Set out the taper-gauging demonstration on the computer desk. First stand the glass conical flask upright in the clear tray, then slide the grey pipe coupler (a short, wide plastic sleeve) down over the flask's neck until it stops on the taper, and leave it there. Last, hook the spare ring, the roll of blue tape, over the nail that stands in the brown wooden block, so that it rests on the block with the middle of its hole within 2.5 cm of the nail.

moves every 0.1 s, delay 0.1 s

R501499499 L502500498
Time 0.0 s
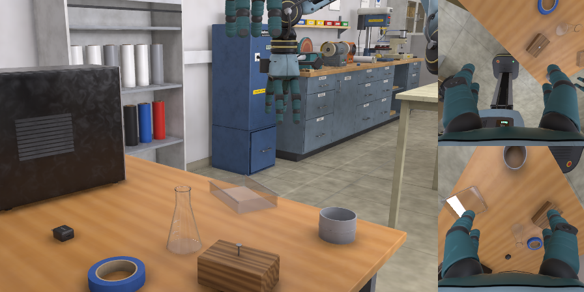C514 R535542495500600500508500400112t519434631i519566631m481566631r481434631e606456488 L509496395500600500492500600112t519566631i519434631m481434631r481566631e559471344

R501499500
R500500503500501501500e500506506
R497501508499503503500e503513513
R493504515498505504500e505523521 L502499499
R489508521497508505500e505534528
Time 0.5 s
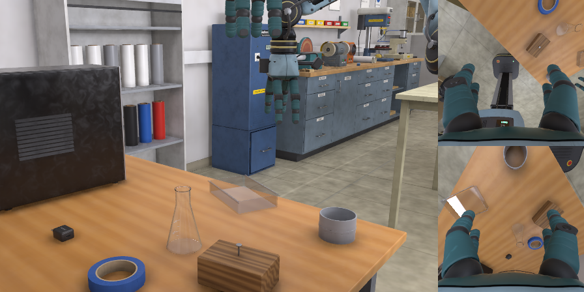C514 R535542496499600499507499400112t519434631i519566631m481566631r481434631e606458490 L509497395500600500492500600112t519566631i519434631m481434631r481566631e559471344

R485514525496510506500e504545533
R481521525495512506500e500556535
R475528523495512506500e494566534
R468536517496513505500e484574529
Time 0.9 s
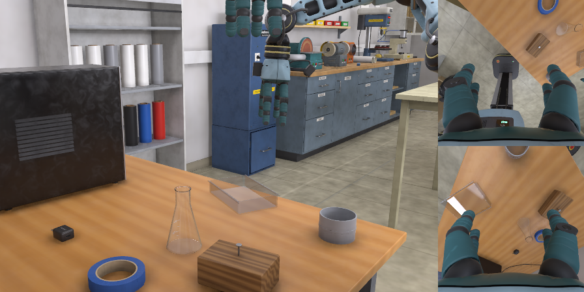C514 R530546504492600495496494400112t519434631i519566631m481566631r481434631e608471500 L509496395500600500492500600112t519566631i519434631m481434631r481566631e559471345

R461541507496513503500e472578522
R453544495497512502500
R446542482499510501500
R441537470501508500500e442565491
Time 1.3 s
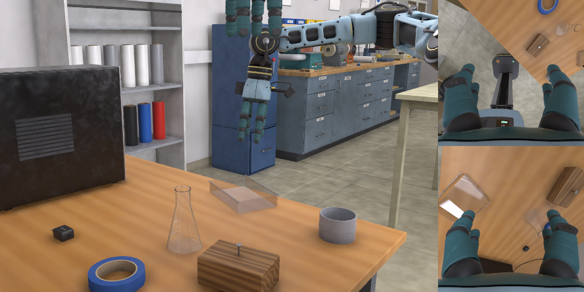C514 R517559508488599490482488402112t519434631i519566631m481566631r481434631e600496509 L509496395500600500492500600112t519566631i519434631m481434631r481566631e559471345

R440529461503507500500
R439517454506505500500
R443508451508503500500 L503500498
R450500451508502501500
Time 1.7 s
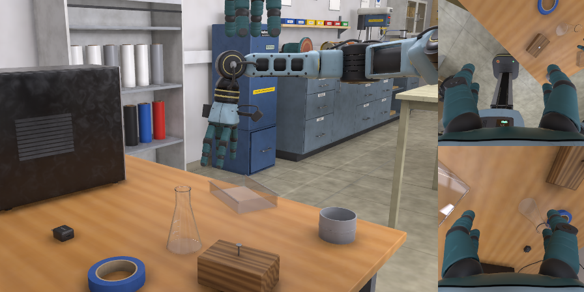C514 R497571498488599492474489404112t519434631i519566631m481566631r481434631e581516504 L509496395500600500492500600112t519566631i519434631m481434631r481566631e559472345

R459494456508502502500
R470492465507502502500
R480492475506501502500
R490495486
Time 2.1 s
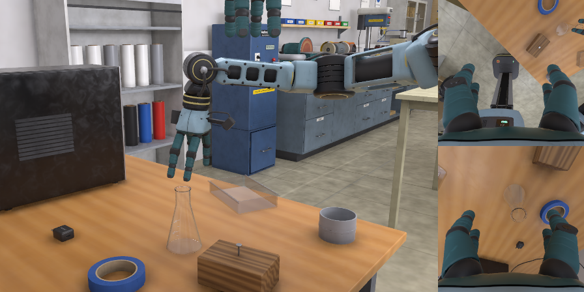C514 R482570483488599501472497404112t519434631i519566631m481566631r481434631e564522493 L509496395500600500492500600112t519566631i519434631m481434631r481566631e559471345

R496497493
hold
R501499499500500501500
R501499499
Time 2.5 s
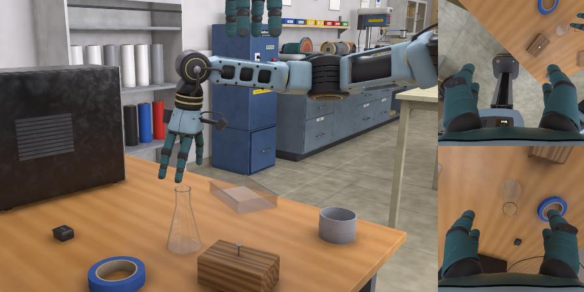C514 R479569480487599504471500404112t519434631i519566631m481566631r481434631e561522491 L509496395500600500492500600112t519566631i519434631m481434631r481566631e559472345

hold
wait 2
R502498499
R503498498
hold
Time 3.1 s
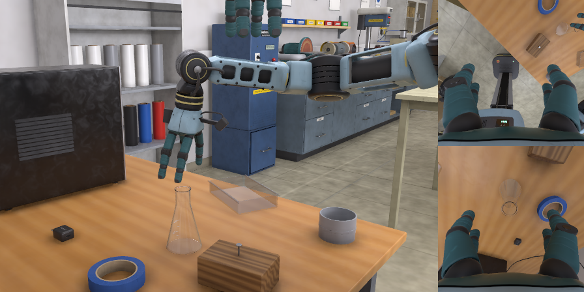C514 R479569480487599504471500404112t519434631i519566631m481566631r481434631e562522491 L509496395500600500492500600112t519566631i519434631m481434631r481566631e559472345

hold
hold
R501500499t500501500i500499500m500499500r500501500
R502509500t500512500i500488500m500488500r500512500
R502521500
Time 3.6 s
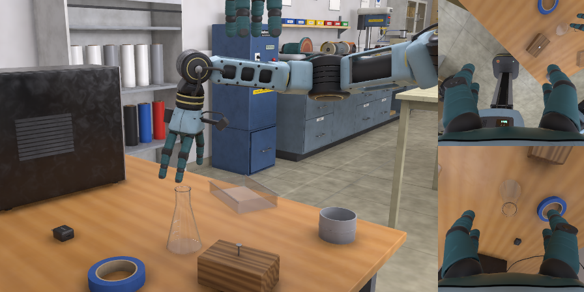C514 R479569479487599504471500404112t519434631i519566631m481566631r481434631e562522491 L509496395500600500492500600112t519566631i519434631m481434631r481566631e559472345

R502532500t500511500i500489500m500489500r500511500
R502538499t500511499i500490499m500490499r500510499e500509497
R502535498t500511500i500489500m500489500r500511500
R503527499t500511500i500489500m500489500r500511500
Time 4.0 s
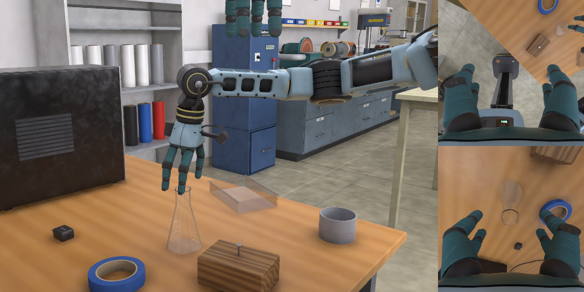C514 R479578480487599504471500404088t519448631i519553631m481553631r481447631e562525491 L509496395500600500492500600112t519566631i519434631m481434631r481566631e559472345

R502515500t500503500i500496500m500496500r500504500
R502506500t500512499i500482499m500482499r500518499
Rt500502500i500497500m500497500r500503500
Rt500513499i500482498m500482498r500518498
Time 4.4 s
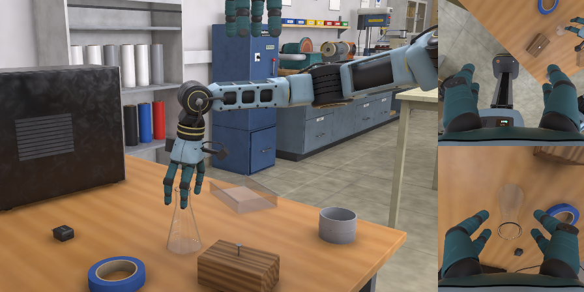C514 R479586480487599504471500404068t519459631i519542631m481542631r481458631e563526490 L509496395500600500492500600112t519566631i519434631m481434631r481566631e559472345

Rt500497500i500504500m500504500r500496500
Ri500504500m500504500r500496500
hold
hold
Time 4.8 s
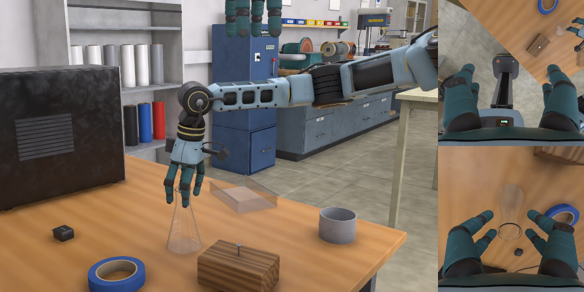C514 R480586480487599504471500404057t519463631i519536631m481536631r481464631e563526490 L509496395500600500492500600112t519566631i519434631m481434631r481566631e559472345

hold
Rt500512500i500488500m500488500r500512500
Ri500488500m500488500r500512500
Rt500512500i500488500m500488500r500512500
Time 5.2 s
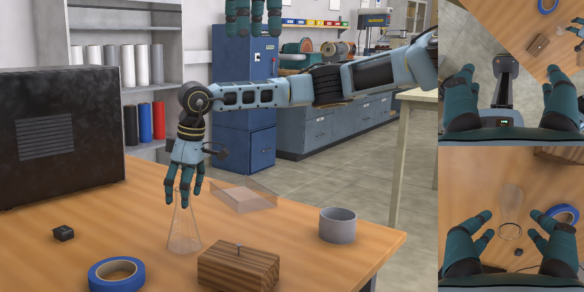C514 R480586480487599504471500404054t519465631i519535631m481535631r481465631e563526490 L509496395500600500492500600112t519566631i519434631m481434631r481566631e559472345

Rt500512500i500488500m500488500r500512500
Rt500512500i500487500m500487500r500513500
Rt500512500i500487500m500487500r500513500
Rt500502500i500496499m500496499r500504499
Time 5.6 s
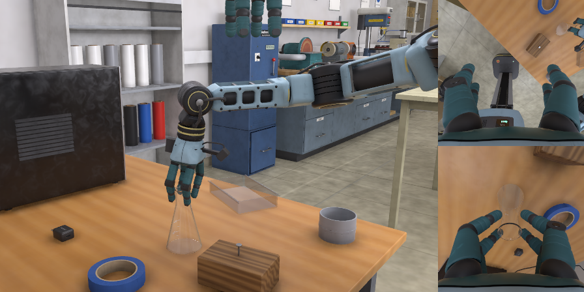C514 R480586480487599504471500404024t519480631i519521631m481521631r481479631e563526490 L509496395500600500492500600112t519566631i519434631m481434631r481566631e559472345

Rt500504498i500493497m500493497r500508497
Rr500505497
Rt500503499i500495499m500495499r500505499
Rt500502500r500504499
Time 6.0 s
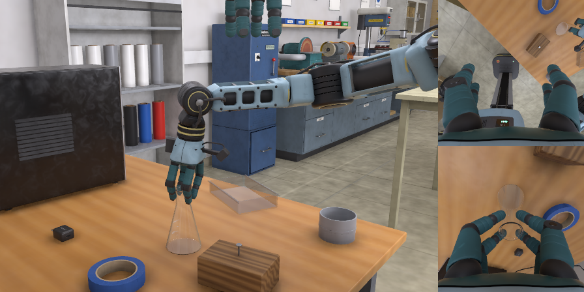C514 R480586480487599504471500404015t519484630i519515630m481516630r481484630e563526490 L509496395500600500492500600112t519566631i519434631m481434631r481566631e559472345

Rm500496499r500505499
Rt500503500
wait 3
R501490499
R502479501500501500500
R506469510500503500500
R512466520500505500500
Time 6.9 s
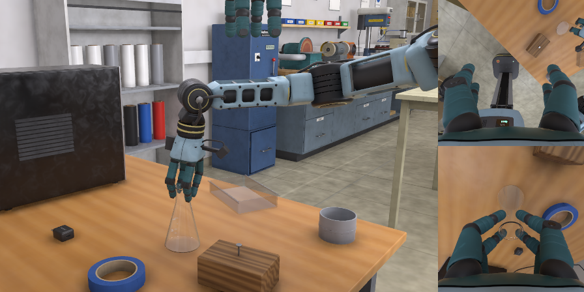C514 R479583480487599504471500404014t519485631i519515631m481516630r481484631e563526491 L509496395500600500492500600112t519566631i519434631m481434631r481566631e559472345

R520472535500508500500t500503499i500495498m500495499
R526481546500511499500i500494497m500494498r500506498
R530487554500513499500t500504498i500493497m500493498r500507498
R531488556500514499500
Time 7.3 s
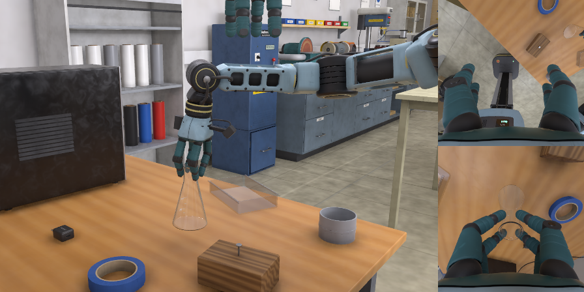C514 R485574490487599505463500407014t519485631i519515630m481515630r481484631e568521496 L509496395500600500492500600112t519566631i519434631m481434631r481566631e559472345

R532489556500515499500i500494498
R531489556500515499500
R531489556499515499500
R530489557499515499500
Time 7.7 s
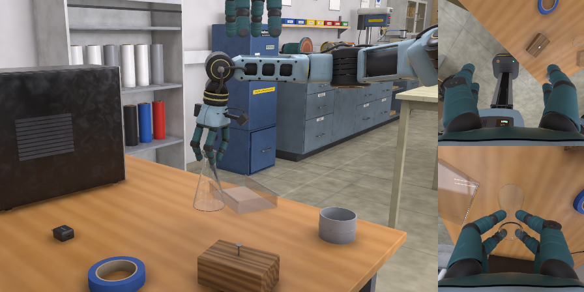C514 R495571510489599506448500415013t519485630i519515630m481515630r481485631e578517503 L509496395500600500492500600112t519566631i519434631m481434631r481566631e559472345

R531489558500515499500
R531489559500515499500
R532490558500515499500
R531492556501514500500
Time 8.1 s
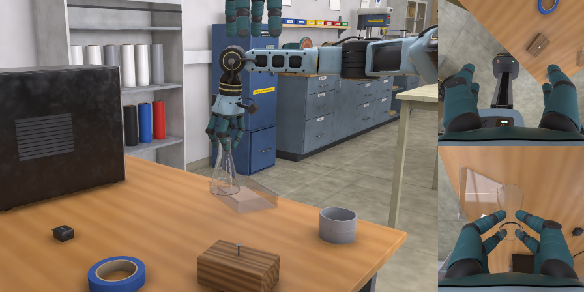C514 R505568530491599507434499425013t519485630i519515630m481515630r481485631e584513506 L509496395500600500492500600112t519566631i519434631m481434631r481566631e559472345

R529498550501512500500
R526504544501510500500
R520510533501507499500
R514512522
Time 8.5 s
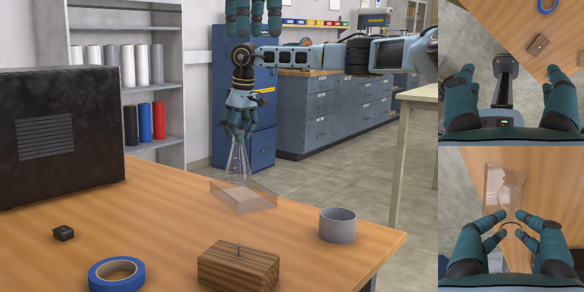C514 R514567548492599508423499436013t519485630i519515630m481515630r481485631e586511507 L509496395500600500492500600112t519566631i519434631m481434631r481566631e559472345

R507509511
R504504504
hold
hold
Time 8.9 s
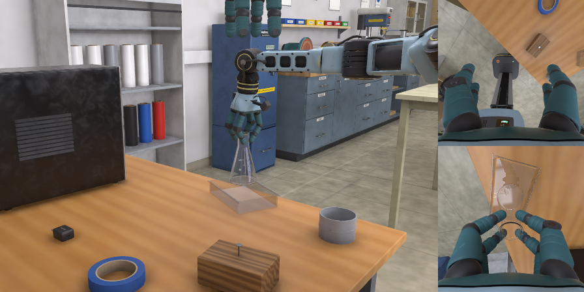C514 R517571554493599508421500438013t519485630i519515630m481515630r481485631e585512506 L509496395500600500492500600112t519566631i519434631m481434631r481566631e559472345

hold
hold
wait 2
R501498497
hold
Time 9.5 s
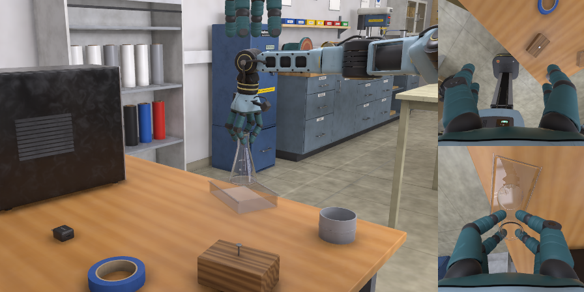C514 R518571554494599509421500438013t519485630i519515630m481515630r481485631e585512506 L509496395500600500492500600112t519566631i519434631m481434631r481566631e559472345

hold
hold
R502509498
R502520498t500502500i500495499m500495498r500506498
R502531499r500505498
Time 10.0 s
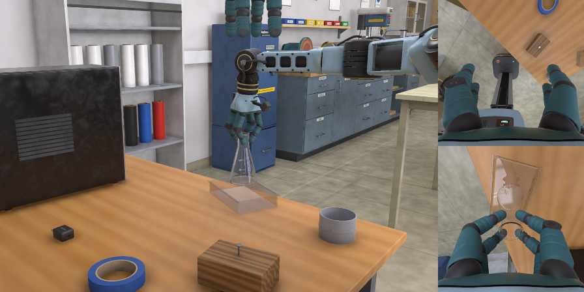C514 R517571554494599509421500438013t519485630i519515630m481515630r481485631e585513506 L509496395500600500492500600112t519566631i519434631m481434631r481566631e559472345

R502534500i500496499
R502530499
R502522498m500496499
R502512498
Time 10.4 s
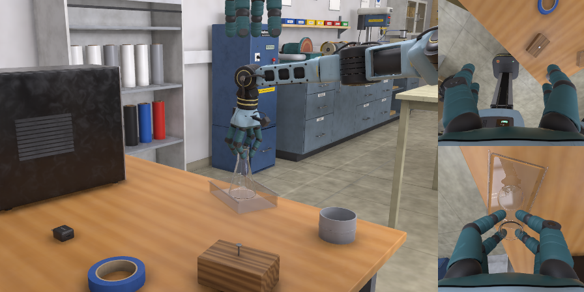C514 R517583554494599508421500438014t519485631i519515631m481515630r481484631e583516505 L509496395500600500492500600112t519566631i519434631m481434631r481566631e559472345

Rt499502499
hold
hold
R501501499
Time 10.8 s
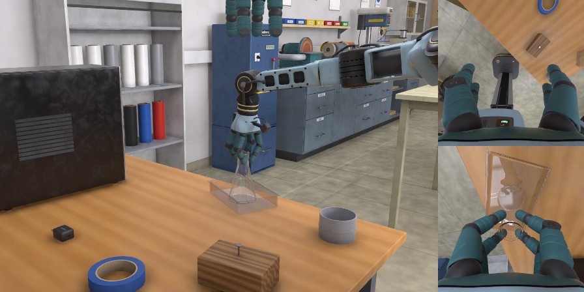C514 R518585554493599509421500438013t519485630i519514630m481515630r481485630e583517505 L510496395500600500492500600112t519566631i519434631m481434631r481566631e559472345

hold
Rt500501500i500498500m500498500r500502500
R501499499t500500501i500501500m500499500r500499500
Rt500498500i500502500m500502500r500498500
R500499498t500496500i500504500m500504500r500496500
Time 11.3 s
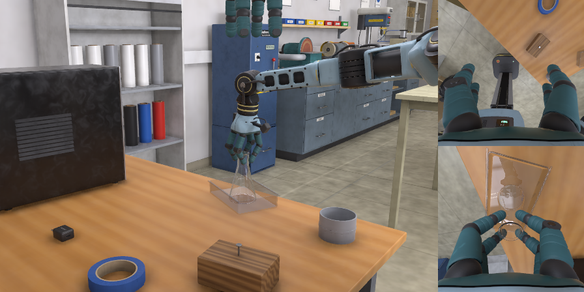C514 R518585554493599509421500438014t518485631i519515631m481515631r481484631e583517505 L509496395500600500492500600112t519566631i519434631m481434631r481566631e559472345

R501494499t500489500i500512500m500511500r500489500
R501485499t500474500i500525500m500525500r500474500
R503471498t500466499i500533500m500533500r500467500
R504457495t500469500i500535500m500535500r500466500
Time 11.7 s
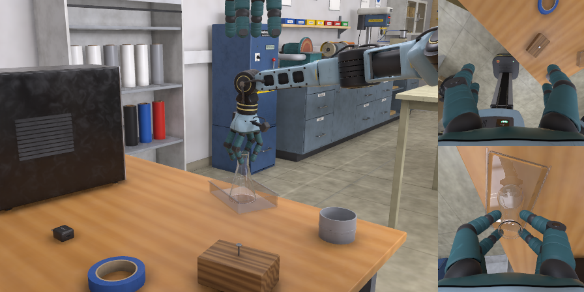C514 R517584554494599509421500438036t518473631i519525631m481525631r481474631e583517505 L509496395500600500492500600112t519566631i519434631m481434631r481566631e559472345

R511453488t500479500
R522459474500501501500
R533475461
R541494452500502500500
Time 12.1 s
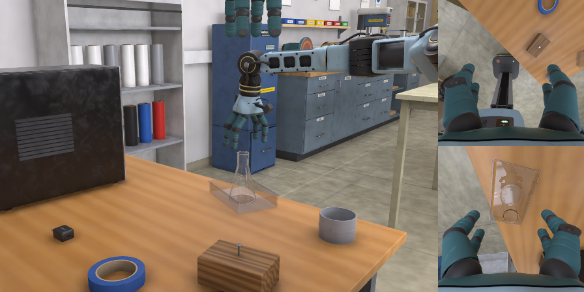C514 R520570551493599510421500439101t518441631i519558631m481558631r481442631e591509508 L509496395500600500492500600112t519566631i519434631m481434631r481566631e559472345

R546508448499502500500
R549515447498502500500e543460494
R551517447498502500500
R551517446498502500500
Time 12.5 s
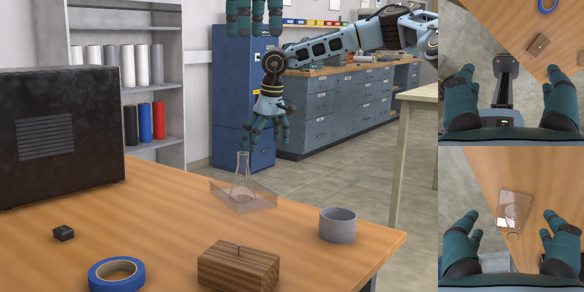C514 R534570535492599512420501440104t518440631i519560631m481560631r481440631e608492508 L510496395500600500492500600112t519566631i519434631m481434631r481566631e559472345

R550517446498503500500
R549517445
R548518446499502500500
R548519446499502500500e518482487
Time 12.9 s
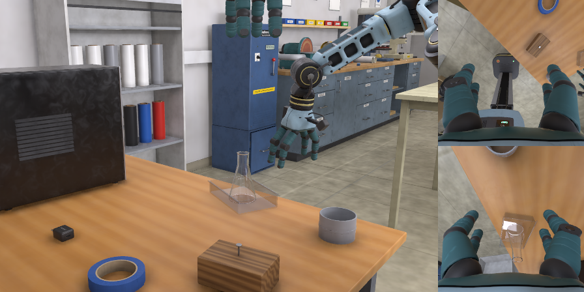C514 R550576518492599512418500442104t518440631i519560631m481560631r481440631e619481504 L510496395500600500492500600112t519566631i519434631m481434631r481566631e559471344

R543518451499502500500
R536517459
R530516468499501500500e512504498
R524517474e526527502
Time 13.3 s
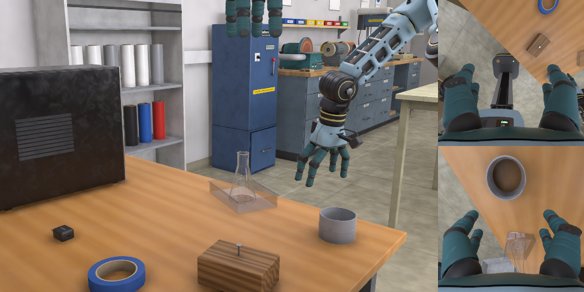C514 R564582501492599512417500444104t518440631i519560631m481560631r481440631e625475500 L510496395500600500492500600112t519566631i519434631m481434631r481566631e559471345

R519518479500501499500e534544504
R513517483e530545504
hold
hold
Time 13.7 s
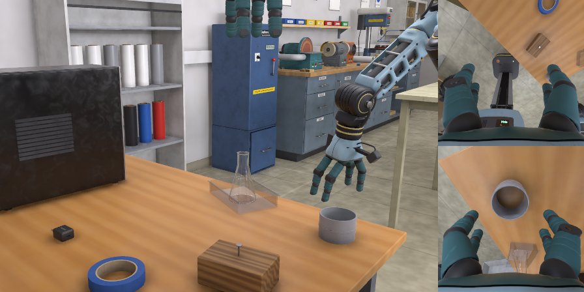C514 R571589494492599512417500445104t518440631i519560631m481560631r481440631e634486500 L510496395500600500492500600112t519566631i519434631m481434631r481566631e559472345

hold
hold
R501500499
hold
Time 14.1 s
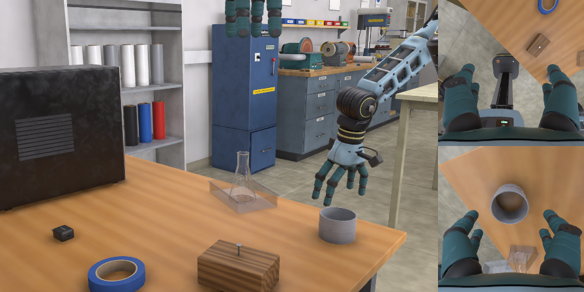C514 R572590493493599512417500445104t518440631i519560631m481560631r481440631e635489501 L509497395500600500492500600112t519566631i519434631m481434631r481566631e559472345

hold
hold
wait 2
R501499500
hold
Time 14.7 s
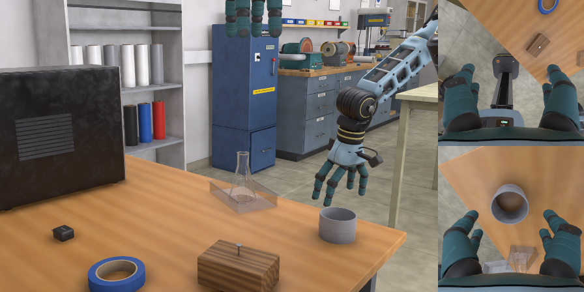C514 R572590493493599512417501445104t518440631i519560631m481560631r481440631e635489501 L509496395500600500492500600112t519566631i519434631m481434631r481566631e559472345

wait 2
R502510501t500498500i500502500m500502500r500498500e502512502
R503521502500501501500e504524503
R503530501e505536504
R502533500e505540503
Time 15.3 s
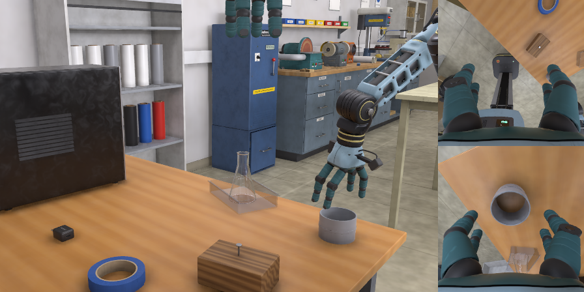C514 R572593494493599512416500445107t518438631i519561631m481561631r481439631e636493501 L509496395500600500492500600112t519566631i519434631m481434631r481566631e559472345

R501529498500501500500e502535503
R501523498e501527501
R501513498
hold
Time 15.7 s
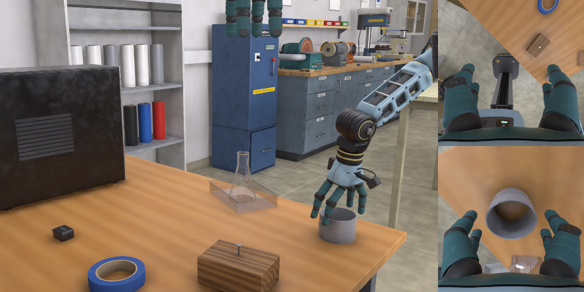C514 R572603494492599512416500446108t518438631i519562631m481562631r481438631e637504502 L509496395500600500492500600112t519566631i519434631m481434631r481566631e559472345

R501501499
hold
hold
Rt500511500i500487500m500488500r500512500
hold
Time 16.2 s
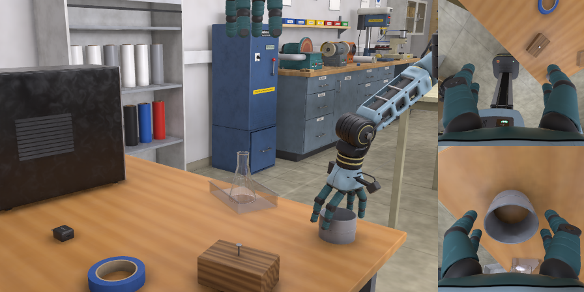C514 R572605494492599512416500446107t518438631i519562631m481562631r481438631e637506502 L510496395500600500492500600112t519566631i519434631m481434631r481566631e560472345

Rt500511500i500488500m500488500r500512500
Rt500510500i500489500m500489500r500511500
Rt500511500i500488500m500489500r500512500
Rt500511500i500495500m500490500r500510500
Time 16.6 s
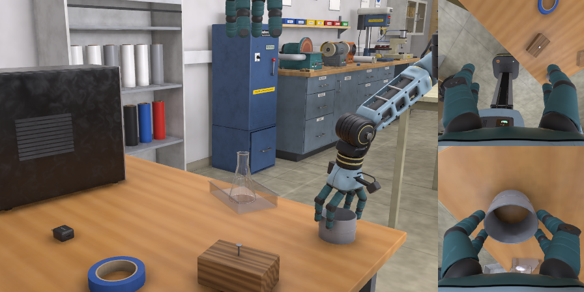C514 R572605494492599512416500446078t518453632i519547631m481547631r481453631e637506502 L509496395500600500492500600112t519566631i519434631m481434631r481566631e560472345

Rt500499500i500499500m500500499r500501500
Rt500503500i500491500m500493500r500507500
Rt500508500i500482500m500484500r500514500
Rt500512499i500478499m500479499r500520499
Ri500480499m500481499
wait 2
R501490499
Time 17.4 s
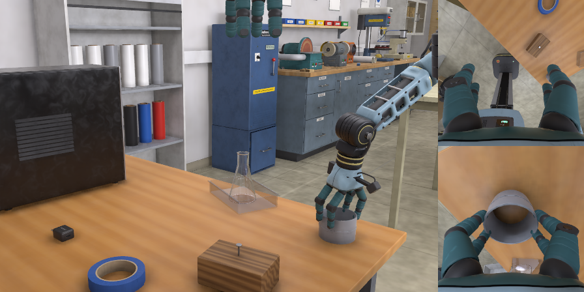C514 R572605494492599512416500446072t519456631i519544631m481544631r481456631e637506502 L509496395500600500492500600112t519566631i519434631m481434631r481566631e559472345

R502479499
R500466501500499500500
R496456505e518491489
R489450513500499500500
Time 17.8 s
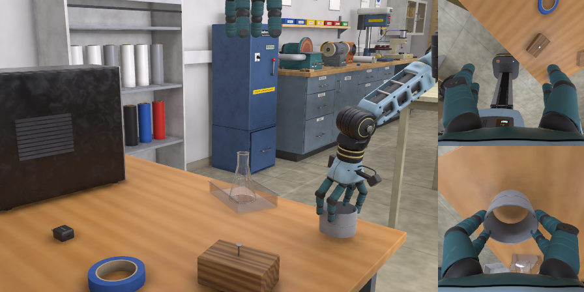C514 R572599494492599512416500446072t519456631i519544631m481544631r481456631e640504500 L509496395500600500492500600112t519566631i519434631m481434631r481566631e559472345

R481448521500499500500
R472453529500498500500
R465460535
R461468541500498500500e472508516
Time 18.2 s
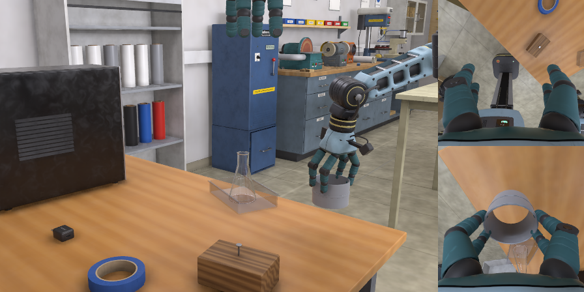C514 R567583500492599512417500445072t519456631i519544631m481544631r481456631e643502499 L510496395500600500492500600112t519566631i519434631m481434631r481566631e560472345

R458474544500498500500
R458477546501498501500
R459478546501498501500
R460479546501498501500
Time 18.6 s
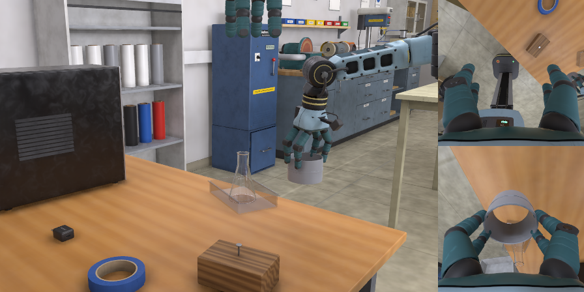C514 R553573515493599511418500443072t519456631i519544631m481544631r481456631e632504504 L509496395500600500492500600112t519566631i519434631m481434631r481566631e559472345

R460480546501498501500
R460479546501498501500
R460479546501498501500
R460479546502498501500
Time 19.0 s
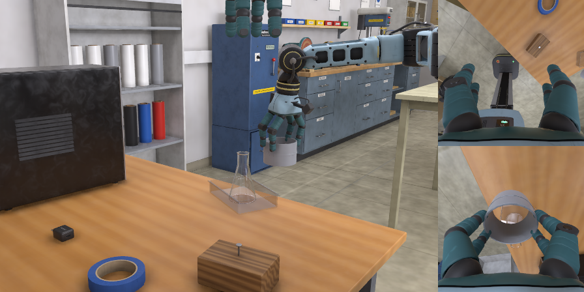C514 R539567531492599510419500441071t519456631i519544631m481544631r481456631e618505508 L509496395500600500492500600112t519566631i519434631m481434631r481566631e559472345

R460481545502498501500
R462488541
R466497536502499500500
R475505528502499500500
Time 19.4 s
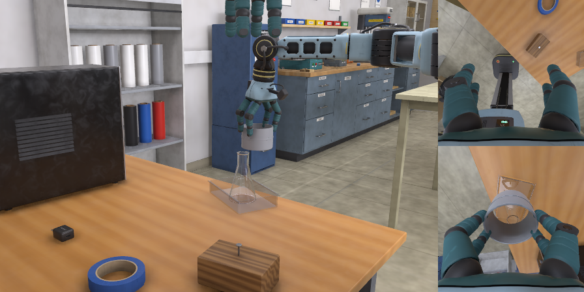C514 R525561546492599510421499439071t519456631i519544631m481544631r481456631e600506509 L509496395500600500492500600112t519566631i519434631m481434631r481566631e559472345

R483509519
R492508510
hold
R501501501
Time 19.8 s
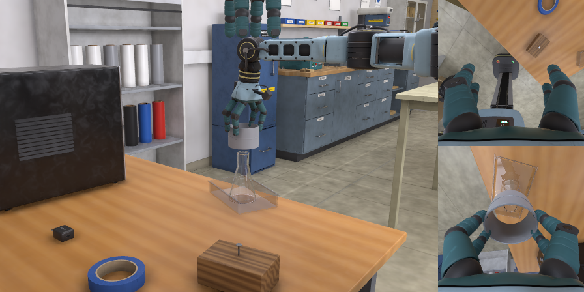C514 R517563554492599510421500438071t519456631i519544631m481544631r481456631e587507507 L509496395500600500492500600112t519566631i519434631m481434631r481566631e559472345

hold
hold
hold
R501507500
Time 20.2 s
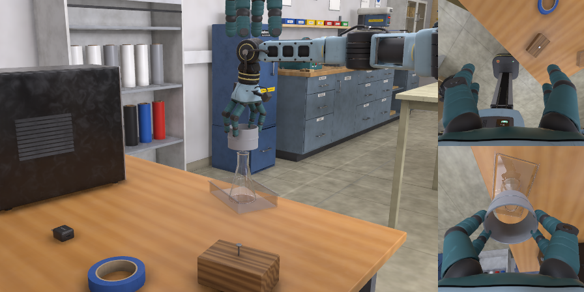C514 R517564555492599511421500438071t519456631i519544631m481544631r481456631e587507507 L509496395500600500492500600112t519566631i519434631m481434631r481566631e559472345

R501517501
R502529501
R503538501e492505497
R503544500
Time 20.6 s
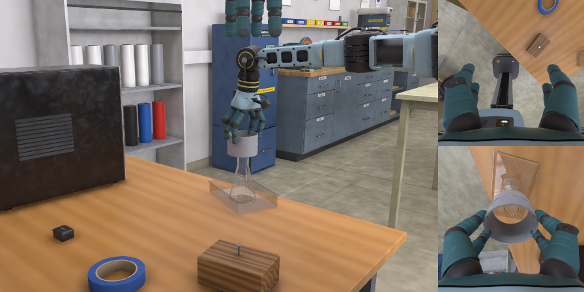C514 R517571555492599511421500438071t519456631i519544631m481544631r481456631e586508507 L509496395500600500492500600112t519566631i519434631m481434631r481566631e559472345

R503547499
R502546498
R500542498
R500535498
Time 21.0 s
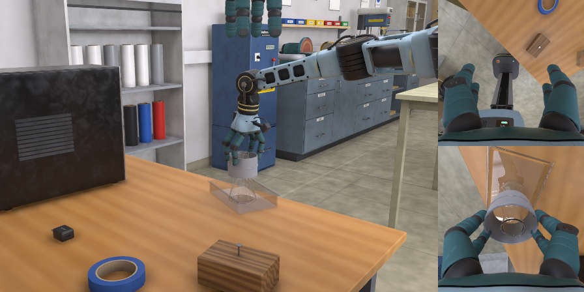C514 R517587556492599511421500438071t519456631i519544631m481544631r481456631e582511505 L509496395500600500492500600112t519566631i519434631m481434631r481566631e559471344

R501528498
R502522498
R503518498
R502515499
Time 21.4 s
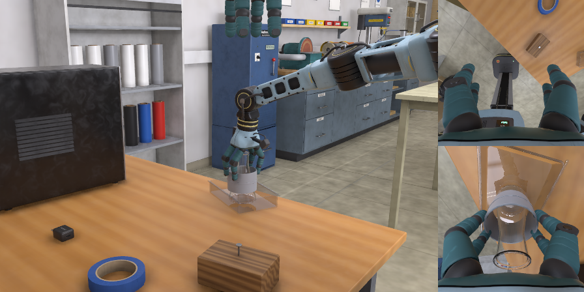C514 R517597555492599511421500438071t519456631i519544631m481544631r481456631e578516503 L509496395500600500492500600112t519566631i519434631m481434631r481566631e559471344

R502512499
R501508499
hold
hold
